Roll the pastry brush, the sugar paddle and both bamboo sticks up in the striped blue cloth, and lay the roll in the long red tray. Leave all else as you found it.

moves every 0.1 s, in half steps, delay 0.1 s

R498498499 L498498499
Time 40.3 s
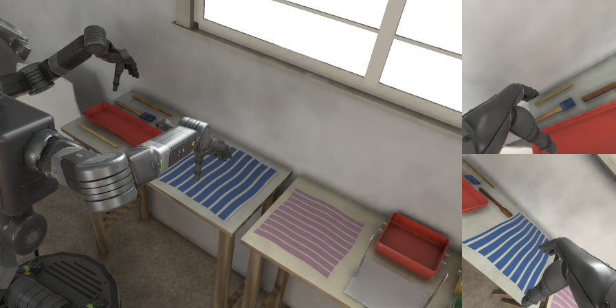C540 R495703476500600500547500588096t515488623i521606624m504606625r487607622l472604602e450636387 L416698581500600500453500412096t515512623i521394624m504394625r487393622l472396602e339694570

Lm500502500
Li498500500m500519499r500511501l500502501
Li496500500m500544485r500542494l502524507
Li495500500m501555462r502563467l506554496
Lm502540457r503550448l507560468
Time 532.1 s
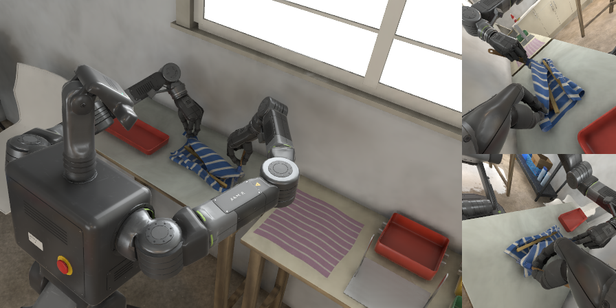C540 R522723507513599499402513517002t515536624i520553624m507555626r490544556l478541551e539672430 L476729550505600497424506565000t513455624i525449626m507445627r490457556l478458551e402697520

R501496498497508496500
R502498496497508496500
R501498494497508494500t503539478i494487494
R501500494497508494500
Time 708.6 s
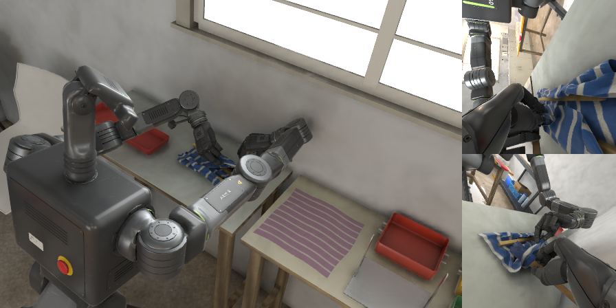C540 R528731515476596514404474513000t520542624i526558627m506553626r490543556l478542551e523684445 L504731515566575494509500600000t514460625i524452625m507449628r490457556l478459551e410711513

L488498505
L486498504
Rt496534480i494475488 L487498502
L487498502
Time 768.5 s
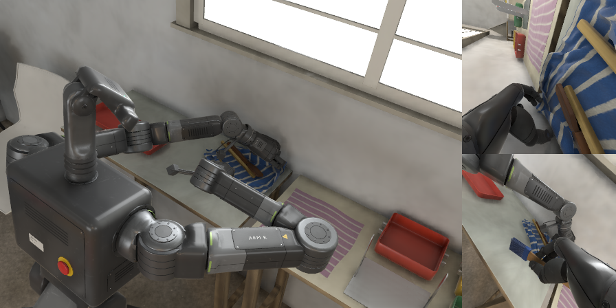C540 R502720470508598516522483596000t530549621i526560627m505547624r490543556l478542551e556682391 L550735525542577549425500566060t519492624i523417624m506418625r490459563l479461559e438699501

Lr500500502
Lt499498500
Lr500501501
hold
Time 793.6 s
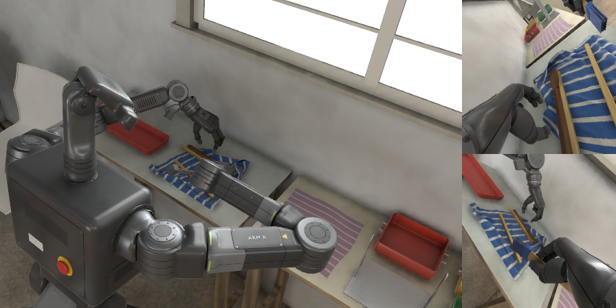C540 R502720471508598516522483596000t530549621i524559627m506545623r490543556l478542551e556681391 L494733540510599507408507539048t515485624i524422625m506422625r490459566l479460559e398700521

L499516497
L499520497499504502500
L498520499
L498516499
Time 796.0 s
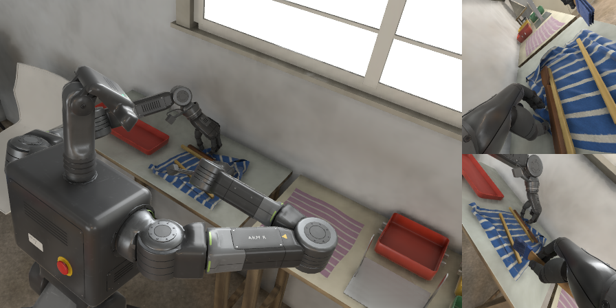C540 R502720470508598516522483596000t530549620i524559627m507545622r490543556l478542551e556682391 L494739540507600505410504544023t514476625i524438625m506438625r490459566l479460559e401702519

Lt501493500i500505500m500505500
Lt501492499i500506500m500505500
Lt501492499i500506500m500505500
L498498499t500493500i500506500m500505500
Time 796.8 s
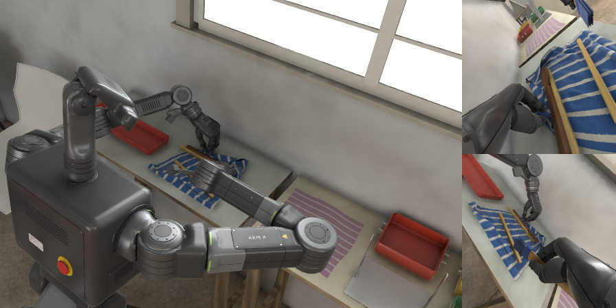C540 R502720471508598516522483596000t530549620i524559627m507544622r490543556l478542551e556682391 L494738540508600505410505544000t515463625i525451625m506451626r490459566l479460559e401702519

L498488508t500492499
L497490510i499503499m500503498
L497490510t501485495i497506498m499507496r500500499l500500499
L495490509t502478491i496510496m498511494r500500497l500500497
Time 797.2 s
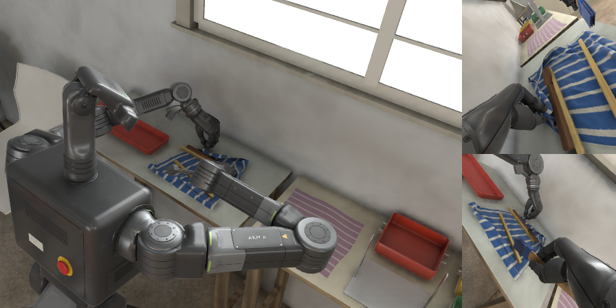C540 R502720470508598516522483596000t530549620i524559627m507544622r490543556l478542551e556681391 L494737542508600505410505544000t515462626i525452625m507451626r490459566l479460559e401701520

L497492510t503475490i495511495m498512493l501500497
L496494512t503476490r500500497
L496496512r500500497l501499498
L497496510l500500498
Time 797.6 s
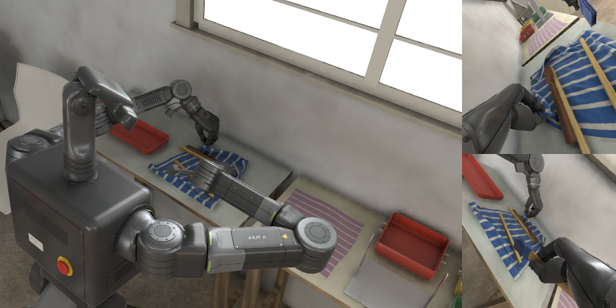C540 R502720470508598516522483596000t530549620i524559627m507544622r490543556l478542551e556681391 L493736544508600505410505544000t513461625i523451625m507452626r490460562l479460556e402700520

L496496507r500500497l500500498
Ll500500498
Lr500499497l500499498
Ll500499498
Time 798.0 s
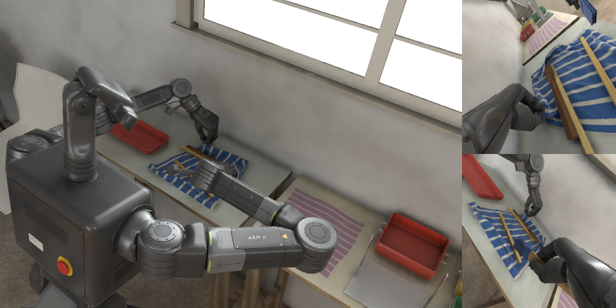C540 R502720470508598516522483596000t530549620i524559627m507544622r490543556l478542551e556681391 L493735546508600505410505544000t513461625i522451625m506452626r490460559l479460553e402699520

Lr500499498
Lr500499499l500499499
hold
Lr499499499
Lr499499499
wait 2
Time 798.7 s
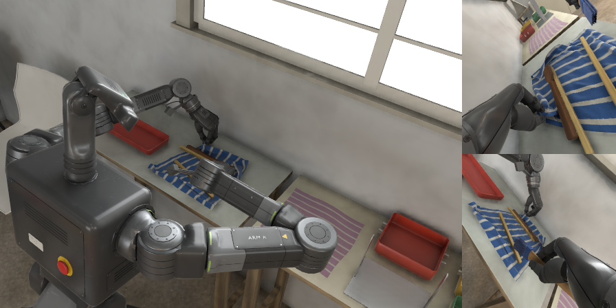C540 R502720470508598516522483596000t530549620i524559627m507544622r490543556l478542551e556681391 L493735546508600505410505544000t513461625i522451625m506452626r490458556l478458551e402699520

hold
hold
hold
hold
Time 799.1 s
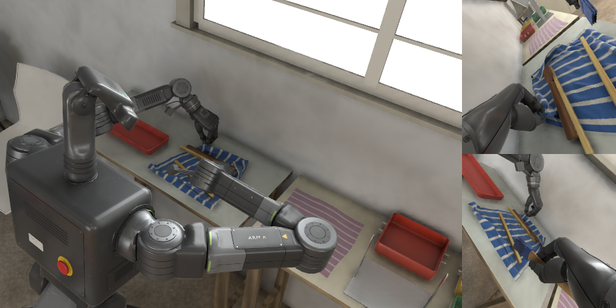C540 R502720470508598516522483596000t530549620i524559627m507544622r490543556l478542551e556681391 L493735546508600505410505544000t513461625i522451625m506452626r490457556l478458551e402699520

hold
L499496502
L497496505
L495496509
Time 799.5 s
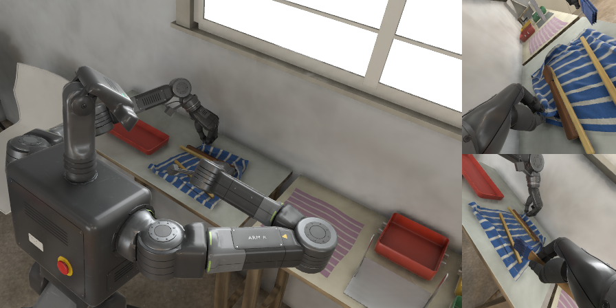C540 R502720470508598516522483596000t530549620i524559627m507544622r490543556l478542551e556681391 L493735546508600505410505544000t513461625i522451625m506452626r490457556l478458551e403699520

L495496513
L495496518
L493496521
L491496522
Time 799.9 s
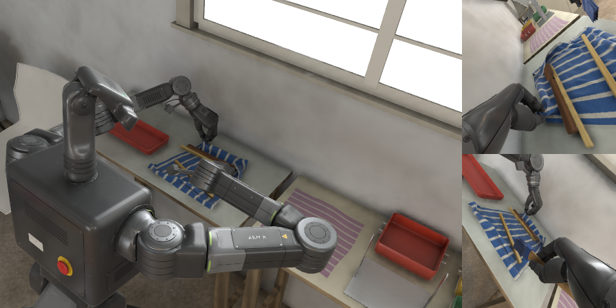C540 R502720470508598516522483596000t530549620i524559627m507544622r490543556l478542551e556681391 L492735549508600505410505544000t513461625i522451625m506452626r490457556l478458551e404698520

L490496524
L489500526503500499500
L490502527504500497500
Rt490528483i494473487 L490502527506500497500
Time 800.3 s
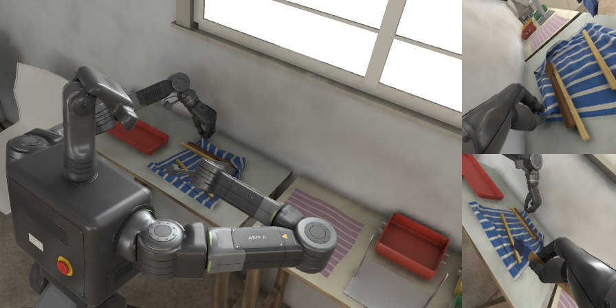C540 R502720470508598516522483596000t530549620i524559627m507544622r490543556l478542551e556681391 L490735554508600506411505544000t513461625i522451625m506452626r490457556l478458551e405697520

L491502525507500495500
L490504524507498495500
L491508522505498496500
L491506518505500496500
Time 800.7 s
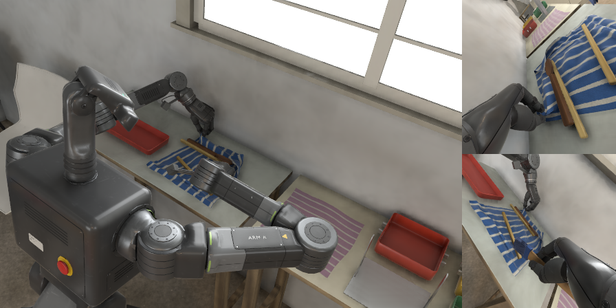C540 R502720470508598516522483596000t531549620i525559627m507544622r490543556l478542551e556681391 L489736560511599510410506544000t513461625i522451625m506452626r490457556l478458551e405697520

L494504515
L494502511504500497500
L496500507
hold
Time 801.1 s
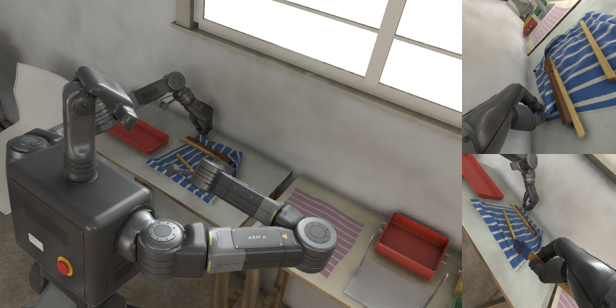C540 R502720471508598516522483596000t531549620i525559627m507544622r490543556l478542551e556681391 L488738563513598512411506544000t513461625i522451625m506452626r490457556l478458551e405697520

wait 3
Lt504480492i499509496m499508495r500500501
Lt502495497i502495500m500494499r500501502l501501503
Lt502513499i502480501m500482500r500502507l501503505
Lt501520500i500476501m500480500r500502508l500502504
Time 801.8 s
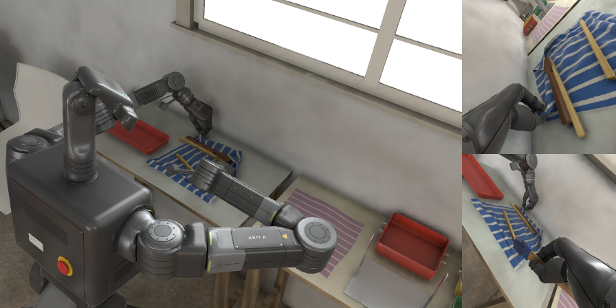C540 R502720471508598516522483596000t531549620i525559627m507544622r490543556l478542551e556681391 L488738563513598512411506544000t514461625i524450625m507451625r490458557l478459552e404697520

Lt500521501i499481500m499479500
Lt500511500i499491499m499488500l500500502
Lt500503500m500495500r500500502
Lm500499500
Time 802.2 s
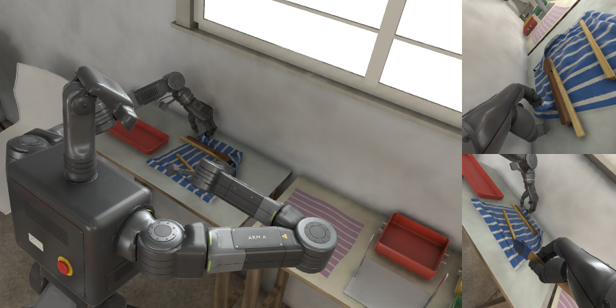C540 R502720471508598516522483596000t531549620i525559627m507544622r490543556l478542551e556681391 L488738563513598512411506544039t515480625i524427625m506426625r490460565l478461556e404697520

Ll500500502
hold
hold
hold
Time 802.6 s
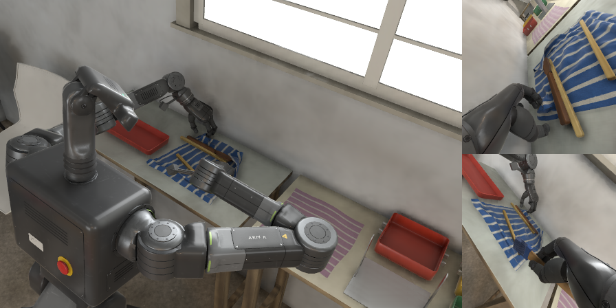C540 R502720471508598516522483596000t531549620i525559627m507544622r490543556l478542551e556681391 L488738563513598512411506544040t515481625i524426625m506425625r490460566l478461559e404697520

hold
hold
hold
hold
hold
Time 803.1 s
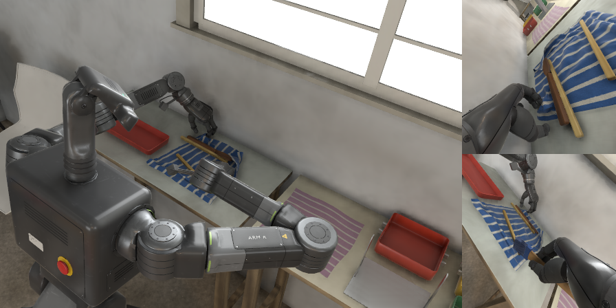C540 R502720471508598516522483596000t531549620i525559627m507544622r490543556l478542551e556681391 L488738563513598512411506544040t515481625i524426625m506425625r490460566l478461559e404697520

hold
L497494496t500501500i500499500m500499500
L497486496t500505500i500495500m500495500
L496476498
L496466498e494480506
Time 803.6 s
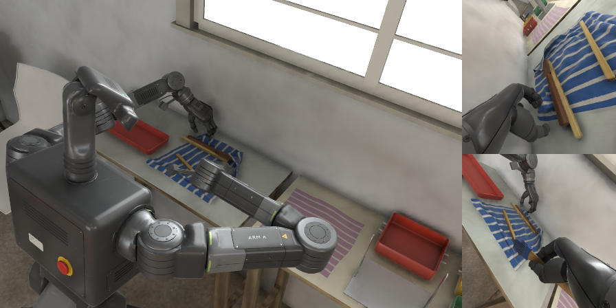C540 R502720471508598516522483596000t531549620i525559627m507544622r490543556l478542551e556681391 L488737563513598512411506544043t515482625i524424625m506424625r490460566l478461559e404697520

L497458494
Rt490529482i494474488 L497456489500496500500
L499464481497488501500
L498474478496478500500
